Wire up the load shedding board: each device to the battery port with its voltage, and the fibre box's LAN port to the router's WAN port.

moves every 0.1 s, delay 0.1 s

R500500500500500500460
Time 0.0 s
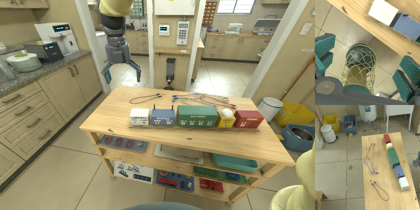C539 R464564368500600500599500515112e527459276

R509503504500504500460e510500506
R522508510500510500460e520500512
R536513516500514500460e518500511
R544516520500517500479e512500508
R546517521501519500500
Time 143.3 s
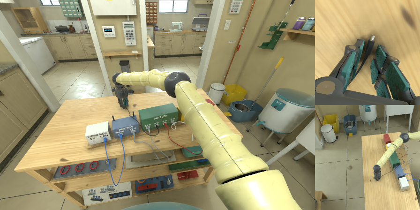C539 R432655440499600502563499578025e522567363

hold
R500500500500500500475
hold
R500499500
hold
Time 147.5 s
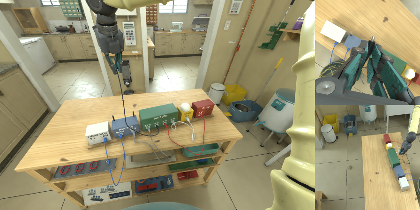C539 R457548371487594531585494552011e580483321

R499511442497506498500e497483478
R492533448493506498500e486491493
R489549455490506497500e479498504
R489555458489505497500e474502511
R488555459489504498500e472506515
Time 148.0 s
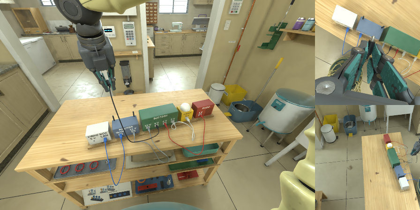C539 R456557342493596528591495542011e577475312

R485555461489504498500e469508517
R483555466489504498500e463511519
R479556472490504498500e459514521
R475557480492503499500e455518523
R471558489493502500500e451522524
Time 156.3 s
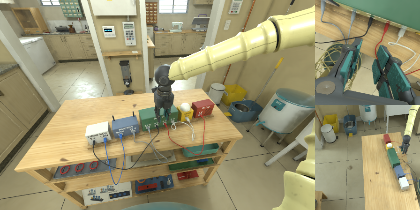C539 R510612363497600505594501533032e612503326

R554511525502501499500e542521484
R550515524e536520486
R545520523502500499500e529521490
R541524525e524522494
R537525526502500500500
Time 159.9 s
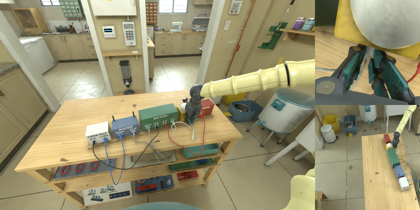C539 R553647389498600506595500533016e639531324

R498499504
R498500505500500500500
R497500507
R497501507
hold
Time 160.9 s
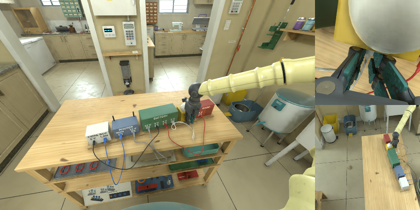C539 R553646389500600502595500532016e638530325

hold
R500500498500500500514
R500500499
hold
R500499500
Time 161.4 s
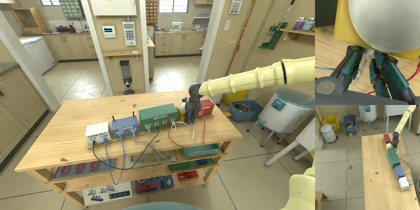C539 R553647389499600503595500532029e638530325

R500497500e502502499
R500486497e504498494
R501474494500500500520e508493487
R502463491e510489482
R503457490e510486480
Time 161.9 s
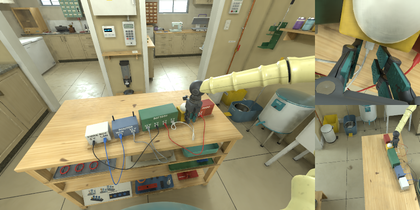C539 R553640388499600503595500532031e640528322

R503455490499499499500e509486480
R503456489498500499500e508488481
R503458489e507489482
R502462490498500499500e505489485
R502469492
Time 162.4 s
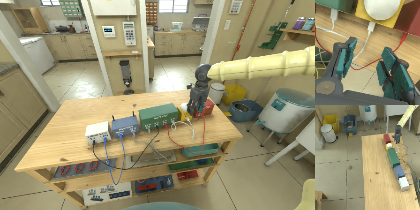C539 R555617382500600502595500532050e646521311

R502478495
R501488498
hold
hold
hold
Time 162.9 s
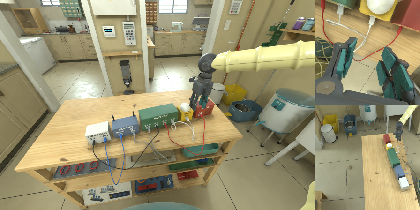C539 R556607380500600500595500532050e647518307

hold
hold
hold
hold
hold
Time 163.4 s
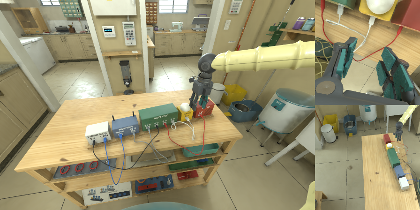C539 R556607380501600500595499532050e647518307

hold
hold
hold
hold
hold
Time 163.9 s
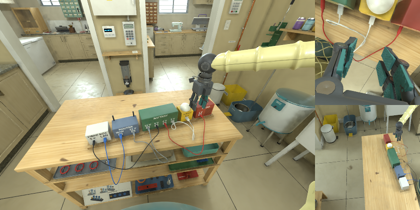C539 R556607380501600500595499532050e647518307

done
